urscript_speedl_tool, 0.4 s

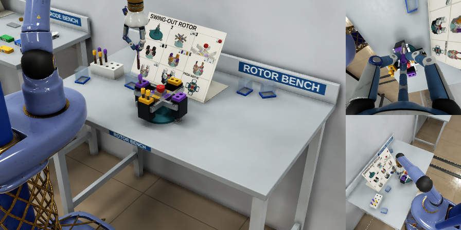R -141 693 1608, 0 100 1, 100 0 4, 11, tips 0 -14 146, 12 7 146, -12 6 147. Base. Camera 943, 0 53 85, 100 1 0

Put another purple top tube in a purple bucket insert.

speedl(in_tool([-0.082, 0.044, 0.047, 0.00, -0.01, 0.31]), a=5)
rq_move(255)
set_thumb([0.000, 0.000, 0.000])
set_index([0.000, 0.000, 0.000])
set_middle([0.000, 0.000, 0.000])
set_base([0.000, 0.000, 0.000])
